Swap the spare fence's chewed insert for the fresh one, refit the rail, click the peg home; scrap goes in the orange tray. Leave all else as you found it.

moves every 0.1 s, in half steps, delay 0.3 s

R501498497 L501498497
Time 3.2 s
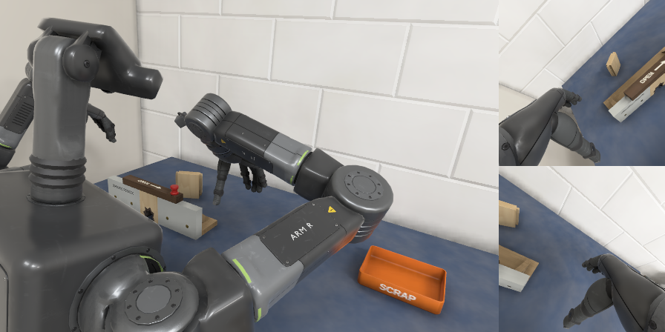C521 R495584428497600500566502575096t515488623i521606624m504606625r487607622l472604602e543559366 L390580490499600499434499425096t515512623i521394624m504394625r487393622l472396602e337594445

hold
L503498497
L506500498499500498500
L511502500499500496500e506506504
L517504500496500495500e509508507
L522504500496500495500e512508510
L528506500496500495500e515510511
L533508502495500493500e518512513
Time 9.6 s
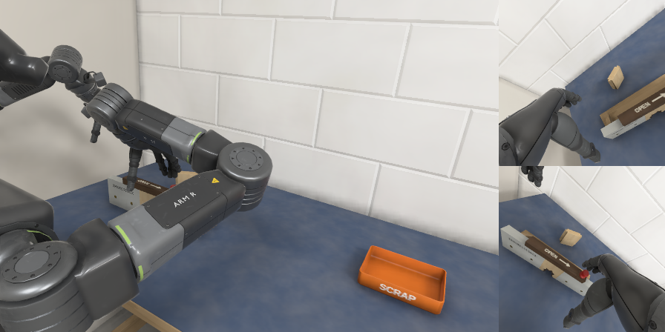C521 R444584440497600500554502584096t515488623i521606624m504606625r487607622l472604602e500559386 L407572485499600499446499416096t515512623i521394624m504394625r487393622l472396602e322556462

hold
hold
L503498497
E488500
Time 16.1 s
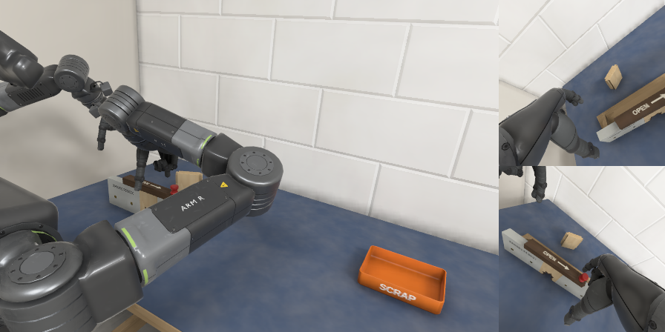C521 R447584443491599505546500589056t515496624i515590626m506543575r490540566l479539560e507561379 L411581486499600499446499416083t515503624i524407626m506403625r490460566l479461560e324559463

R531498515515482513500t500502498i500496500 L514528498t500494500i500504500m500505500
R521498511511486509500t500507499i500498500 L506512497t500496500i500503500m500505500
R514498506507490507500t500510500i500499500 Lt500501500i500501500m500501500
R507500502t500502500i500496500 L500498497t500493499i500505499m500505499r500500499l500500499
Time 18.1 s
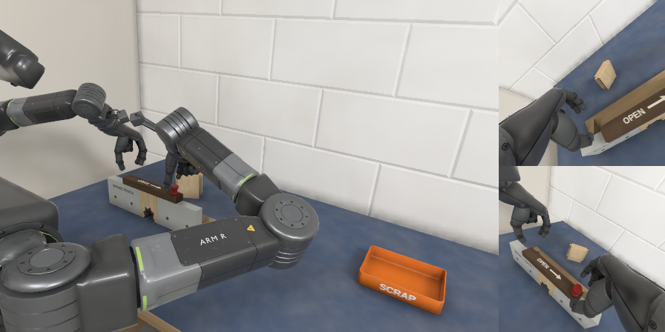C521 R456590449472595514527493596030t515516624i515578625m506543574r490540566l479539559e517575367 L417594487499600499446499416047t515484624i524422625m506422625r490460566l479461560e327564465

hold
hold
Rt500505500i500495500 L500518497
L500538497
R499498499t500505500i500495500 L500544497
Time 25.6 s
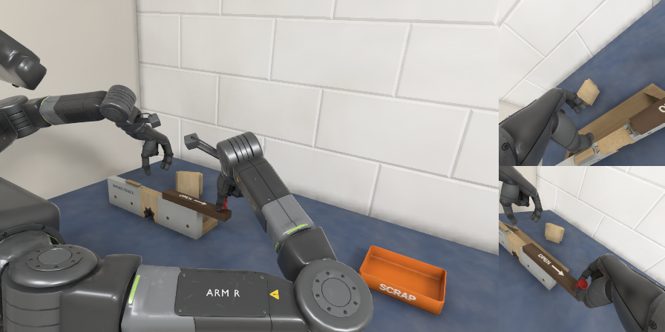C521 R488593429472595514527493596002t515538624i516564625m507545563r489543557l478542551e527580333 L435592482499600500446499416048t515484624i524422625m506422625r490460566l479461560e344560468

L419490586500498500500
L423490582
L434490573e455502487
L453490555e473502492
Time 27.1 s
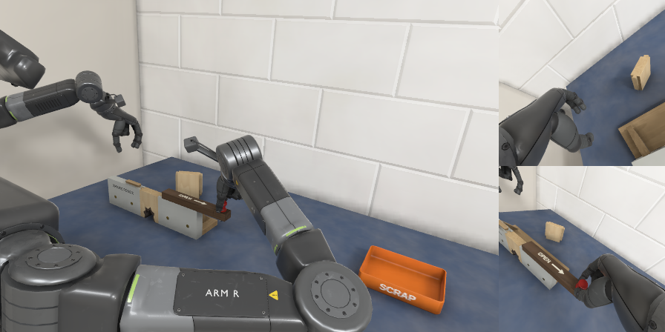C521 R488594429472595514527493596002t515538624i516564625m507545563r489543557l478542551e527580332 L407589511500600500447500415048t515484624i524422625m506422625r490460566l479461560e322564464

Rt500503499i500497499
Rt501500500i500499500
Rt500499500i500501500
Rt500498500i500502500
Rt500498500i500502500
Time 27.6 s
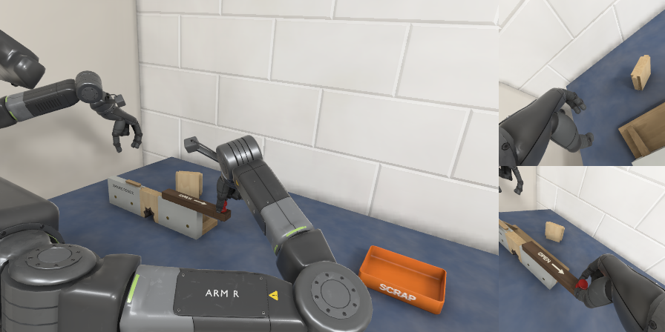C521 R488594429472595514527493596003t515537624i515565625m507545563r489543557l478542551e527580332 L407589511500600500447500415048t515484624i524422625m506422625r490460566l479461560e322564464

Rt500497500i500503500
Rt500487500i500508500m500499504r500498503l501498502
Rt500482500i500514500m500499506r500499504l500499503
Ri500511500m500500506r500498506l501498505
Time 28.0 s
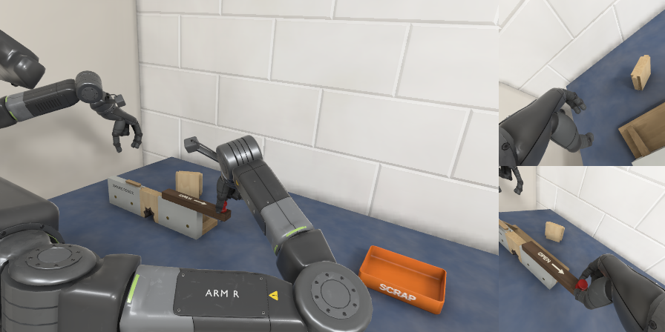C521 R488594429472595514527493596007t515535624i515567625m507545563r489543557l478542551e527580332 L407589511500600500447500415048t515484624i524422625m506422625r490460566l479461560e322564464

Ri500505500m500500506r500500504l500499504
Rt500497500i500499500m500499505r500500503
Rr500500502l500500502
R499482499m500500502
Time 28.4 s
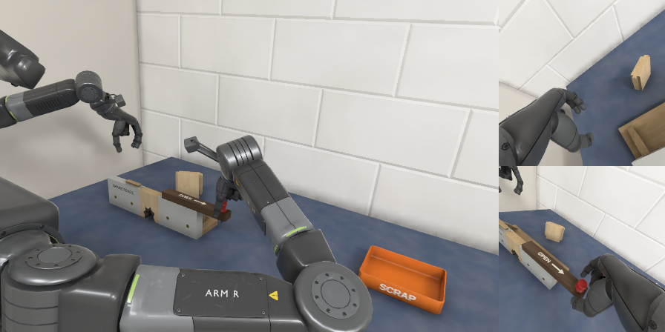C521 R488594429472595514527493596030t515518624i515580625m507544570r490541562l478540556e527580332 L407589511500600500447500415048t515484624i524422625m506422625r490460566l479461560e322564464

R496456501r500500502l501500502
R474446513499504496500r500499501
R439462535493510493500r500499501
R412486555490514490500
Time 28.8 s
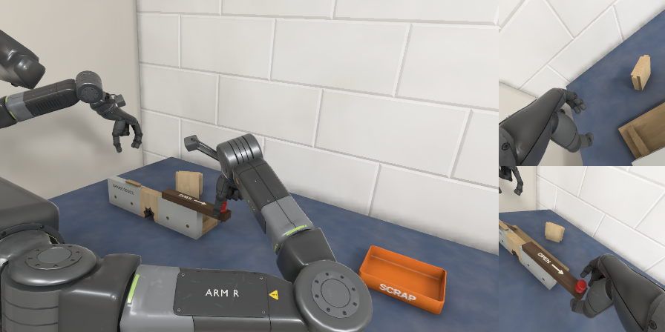C521 R488591429472595514527493596030t515516624i515578625m507544574r490541565l478539558e527579333 L407589511500600500447500415048t515484624i524422625m506422625r490460566l479461560e322564464

R400500566489516488500e465458633
R397510566489516485500e451460635
R397512563489516485500
R397516560491516487500
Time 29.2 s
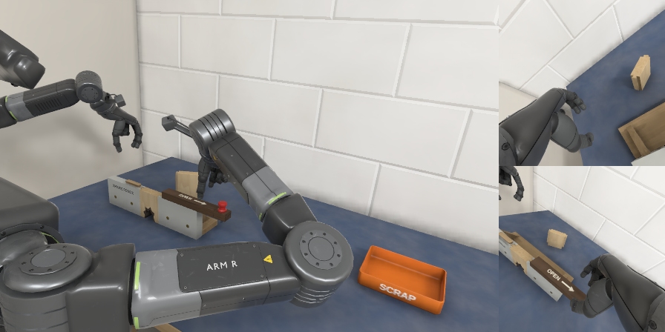C521 R473587439479597511534497594030t515516624i515578625m507544574r490540566l479539559e522573355 L407589511500600500447499415048t515484624i524422625m506422625r490460566l479461560e322564464

R400516560491516487500 L500496497
R402518559491516487500
R406514557492514488500
R422510548493512490500e413466568
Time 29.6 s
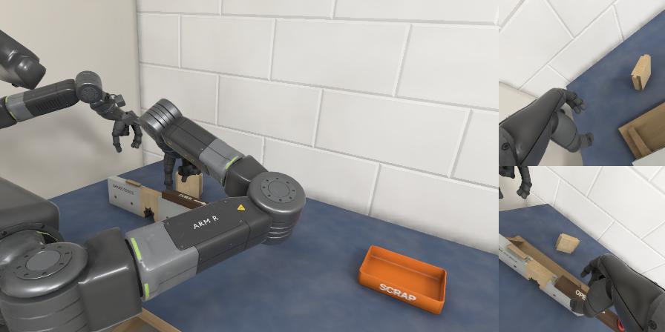C521 R453590452489599505544500590030t515516624i515578625m507544574r490540566l479539559e507566380 L407589511500600500447500415048t515484624i524422625m506422625r490460566l479461560e322565464

R445506535495508494500e435466542
R471500519497506497500e458474523
R490498504
hold
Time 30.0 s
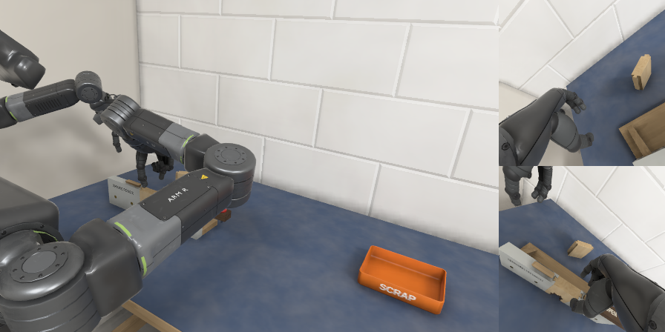C521 R437593462497600500552502585030t515516624i515578625m507544574r490540566l479539559e489559395 L407589512500600500447500415048t515484624i524422625m506422625r490460566l479461560e322564464

hold
hold
R497518500
R494538503
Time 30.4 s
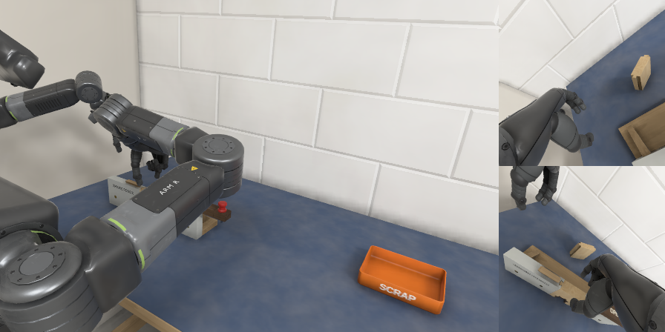C521 R435593463497600500553502585030t515516624i515578625m507544574r490540566l479539559e487558396 L407589511500600500447500415048t515484624i524422625m506422625r490460566l479461560e322564464

R494554503500498500500
R496552498
R499544496
R502530496
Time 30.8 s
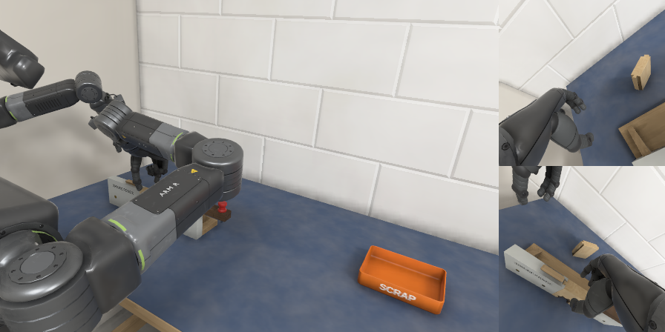C521 R434599464497600500553502585030t515516624i515578625m507544574r490540566l479539559e487561397 L407589512500600500447500415048t515484624i524422625m506422625r490460566l479461560e322564464

R500514497
hold
hold
hold
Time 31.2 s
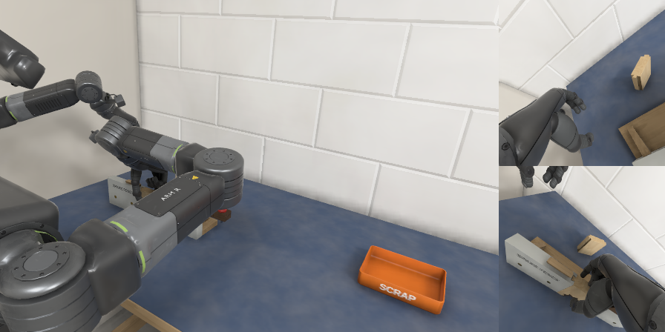C521 R434607464497600500552502585030t515516624i515578625m507544574r490540566l479539559e488565397 L407589511500600500447500415048t515484624i524422625m506422625r490460566l479461560e322564464

hold
hold
R503498497
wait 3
R507496493
R515496489503502500500
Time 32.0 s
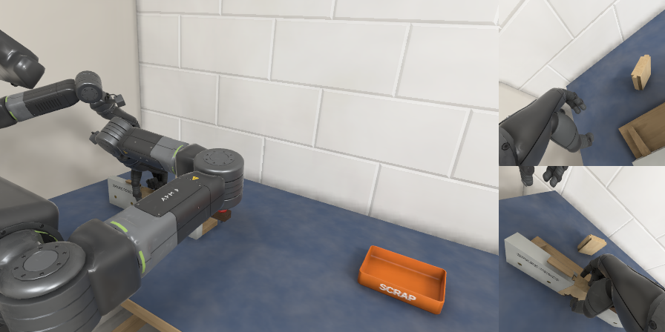C521 R434607464497600500552502585030t515516624i515578625m507544574r490540566l479539559e488565397 L407589512500600500447500415048t515484624i524422625m506422625r490460566l479461560e322564464

R514496492
hold
hold
hold
Rt500502500i500497500
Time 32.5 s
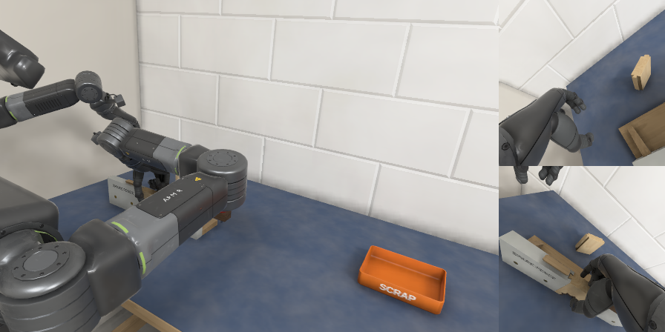C521 R437606463497600501553501585030t515516624i515578625m507544574r490540566l479539559e490565396 L407589511500600500447500415048t515484624i524422625m506422625r490460566l479461560e322564464

Rt500505500i500495500
hold
Rt500504500i500496500
Rt500503500i500496500
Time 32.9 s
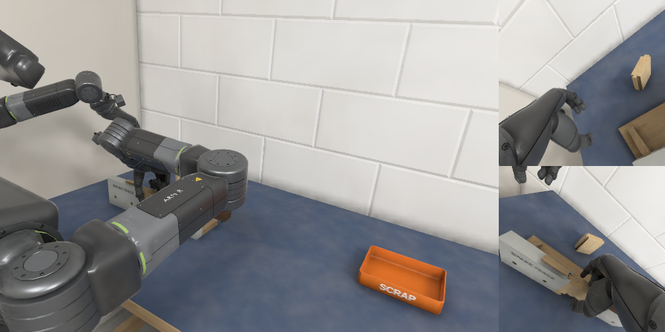C521 R436606463497600501553501585028t515517624i515577625m507544574r490540566l479539559e490565396 L407589512500600500447500415048t515484624i524422625m506422625r490460566l479461560e322564464

Rt500503500i500496500
Rt500503500i500496500
Rt500504500i500496500
Rt500504500i500496500
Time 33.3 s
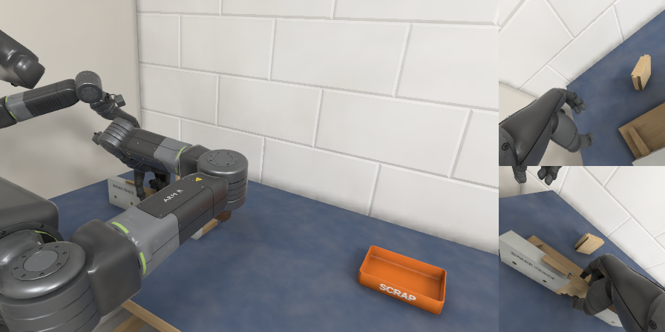C521 R436606463497600501553501585020t515522624i515571625m507544574r490540566l479539559e490565396 L407589511500600500447500415048t515484624i524422625m506422625r490460566l479461560e322564464

Rt500504500i500496500
Rt500504500i500496500
Rt500504500i500496500
Rt500499500i500495500
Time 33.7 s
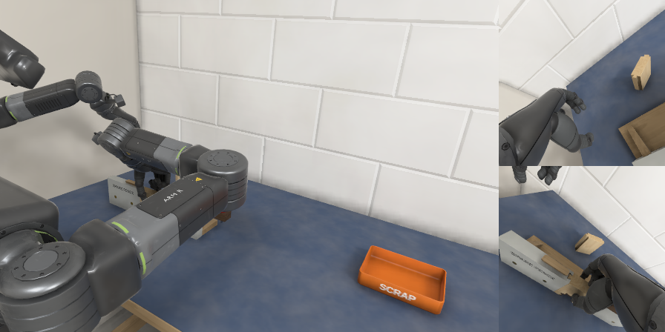C521 R436606463497600501553501585014t515526624i516566625m507544574r490540566l479539559e490565396 L407589511500600500447500415048t515484624i524422625m506422625r490460566l479461560e322564464

Rt500504499i500496499
Rt500511497i501490497m500500498r500500498l500500498
Rt501518495i502485495m500500497r500500497
Rt502518495i503485495m500500497l501500497
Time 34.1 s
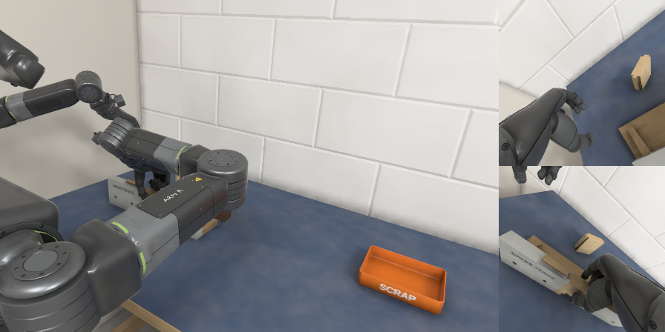C521 R436606463497600501553501585011t515527624i515563626m507544574r490540566l479539559e490565396 L407589512500600500447500415048t515484624i524422625m506422625r490460566l479461560e322564464

Rt502518495i503484495m500500497r500500497
Ri503484494m500500497r500500497l501501498
R500496497m500500497l501501498
Rm500500497r500501497l500500498
Rm500500497l500500498
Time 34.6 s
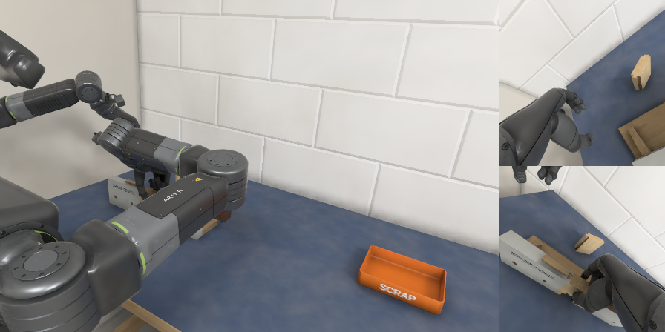C521 R436606463497600501553501585009t516529624i516563625m507544570r490540562l479539556e490565396 L407589511500600500447500415048t515484624i524422625m506422625r490460566l479461560e322564464

R500488497
R500474497m500500497r500501497l500501498
R500454497
R500438497
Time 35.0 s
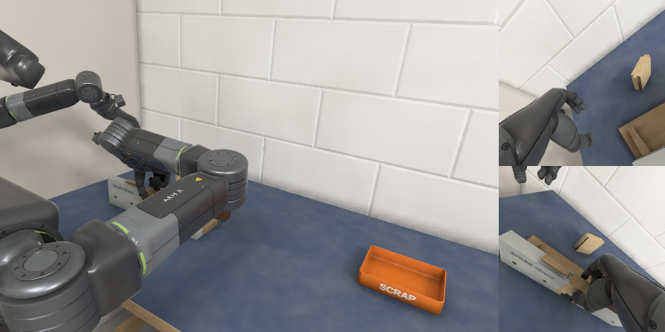C521 R436606463497600501553501585009t516529624i516563625m507544566r490541559l479540553e490564396 L407589512500600500447500415048t515484624i524422625m506422625r490460566l479461560e322564464

R500424497m500501498r500501499l500501499
R500420497
R501420499 L514498495500496500500
R503420497e485448492 L539500491500490500500
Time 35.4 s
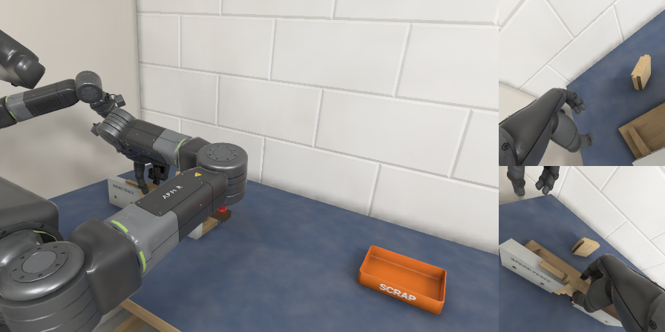C521 R436597463497600501553501585009t515529624i516562625m507544564r490542556l478541552e489558395 L407589512500600500447500415048t515484624i524422625m506422625r490460566l479461560e322564464

R503418497e483442488 L568506485500482500500e532494508
R500416497e479446489 L593512479501476501500e591486519
R517430489500502500500e495450480 L607514477500470503500e613488518
R552450476500506500500e523456460 L613512477499470501500e624488510
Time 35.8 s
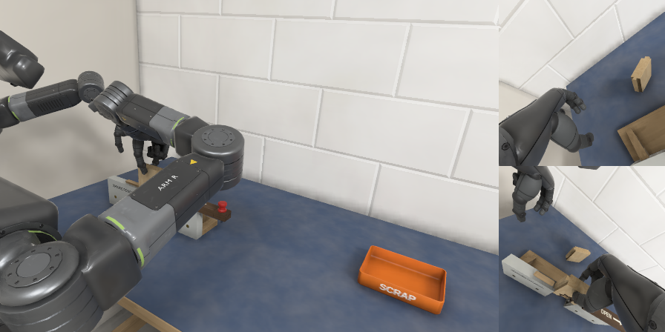C521 R436581463497600501553501585010t515529624i516562625m507545562r490542556l478542551e486548393 L411589511500600499451499413048t515484624i524422625m506422625r490460566l479461560e328563465

R588476462500510500500 L610516477500470500500e622492502
R605490454500514500500 L611516476501470499500e625496493
R612500453499514501500 L604516477503470500500e621494483
R613504457500514500500 L597514481501472501500
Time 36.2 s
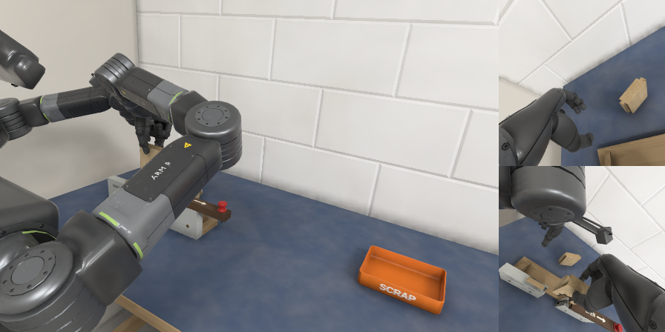C521 R443569460497600501555501583010t515529624i516562625m507545562r490542556l478542551e491540386 L432592507500600498469498405048t515484624i524422625m506422625r490460566l479461560e352560468

R612504459500514500500 L578508484500478500500
R608504457499514499500 L551506488500486500500
R606502456499516499500 L527500494501492499500
R606504456500516500500
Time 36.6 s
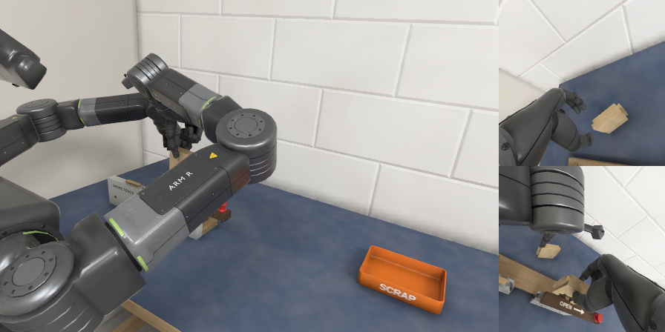C521 R466570452497600501563501578010t515529624i516562625m507545562r490542556l478542551e505543374 L452596504499600498489498401048t515484624i524422625m506422625r490460566l479461560e375560464

R609510456500514500500 L500498497
R609516456499514499500
R609520456499514499500
R608522457500514500500 L497498500
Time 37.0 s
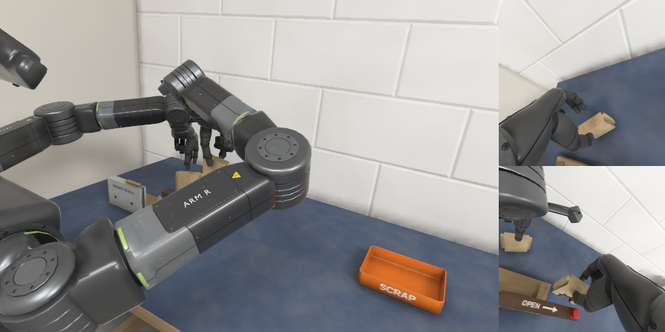C521 R488571444497600501571502570010t515529624i516562625m507545562r490542556l478542551e515548361 L458596503500600499494499400048t515484624i524422625m506422625r490460566l479461560e379560462

R608522457500514500500
R605522457499514499500
R605520457499514499500
R606518456500514500500
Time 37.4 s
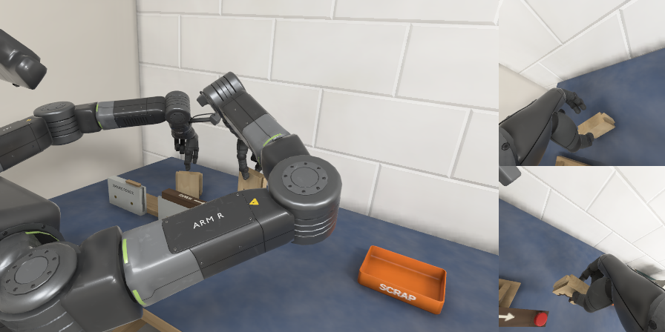C521 R510576436496600501577502563010t515529624i516562625m507545562r490542556l478542551e521554347 L458597503500600499494499400048t515484624i524422625m506422625r490460566l479461560e379560462

R608518454501516499500
R608520454500516497500
R609520459499514499500
R609520461500514500500
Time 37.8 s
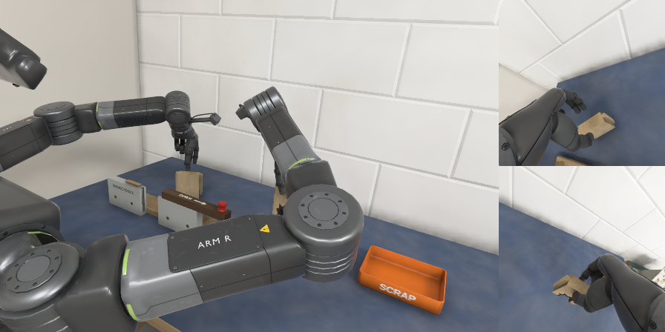C521 R533581427496600501583503555010t515529624i516562625m507545562r490542556l478542551e525559337 L458597503500600499494499400048t515484624i524422625m506422625r490460566l479461560e379560462

R606520461501514499500
R605520457500514497500
R605520454499514499500
R605518454501514499500
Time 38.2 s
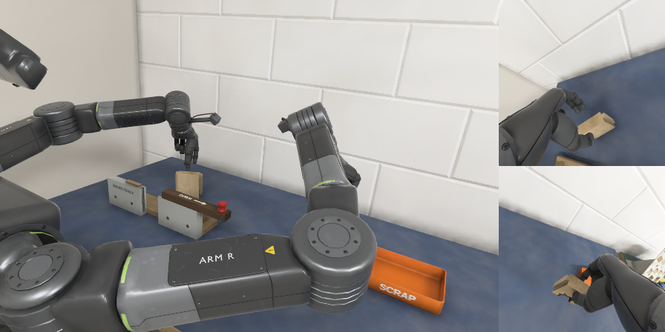C521 R556585419497600501589503546010t515529624i516562625m507545562r490542556l478542551e526563331 L458597503500600499494499400048t515484624i524422625m506422625r490460566l479461560e379560462

R602518460501514499500t503518495i502484495r500501500
R595514464500514497500
R576508473499510499500
R552506479501508499500
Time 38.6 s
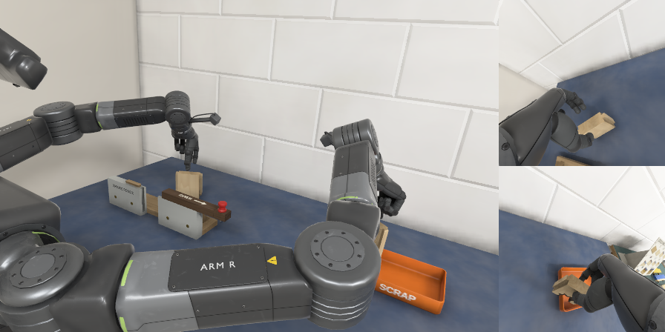C521 R578590411497600501593503538010t515529624i516562625m507545562r490542556l478542551e526565331 L458597503500600499494499400048t515484624i524422625m506422625r490460566l479461560e379560462

R527502488501504499500
hold
hold
hold
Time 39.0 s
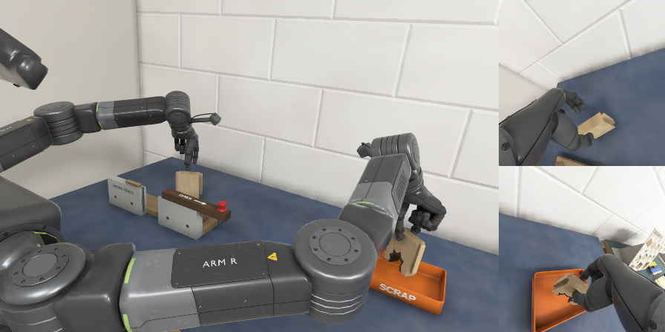C521 R592593406497600502595503531009t517530624i516563625m507545562r490543556l478542551e526566334 L458597503500600499494499400048t515484624i524422625m506422625r490460566l479461560e379560462

R497496500
R497500500 L497500500
R496518498499500496500t500517495 L494516500
R494536500497500494500 L492536500
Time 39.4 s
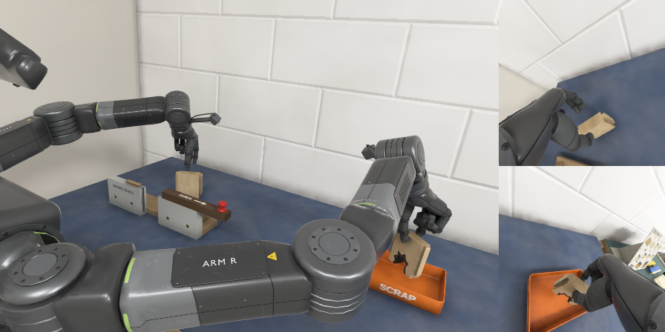C521 R593593405497600501595502531009t517530624i516563625m507545562r490543556l478542551e526566334 L458597503500600499494499400048t515484624i524422625m506422625r490460566l479461560e379560462

R494542500 L492550500
R496536501 L496550498
R496526498 L497542500
R497518497 L494530500
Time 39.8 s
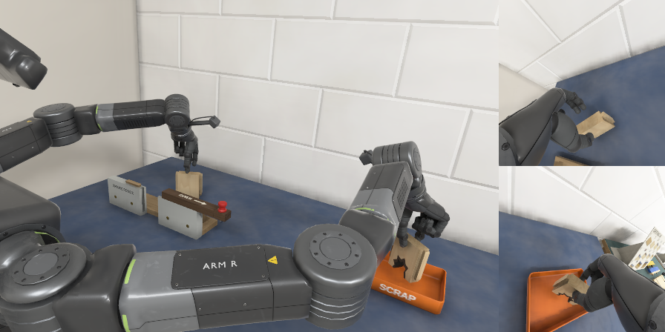C521 R593598405500600500595500531009t516530624i516563626m507545562r490543556l478542551e526568332 L457601503500600499494499400048t515484624i524422625m506422625r490460566l479461560e378563463

R496506498 L494514500
R496506498 L497504500
hold
hold
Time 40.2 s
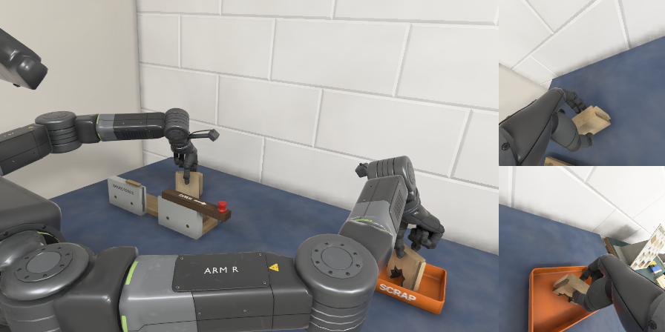C521 R593603405500600501595500531009t516530624i516563625m507545562r490543556l478542551e526570331 L457609503500600499494499400048t515484624i524422625m506422625r490460566l479461560e377567464

hold
R497496500500500500500
hold
hold
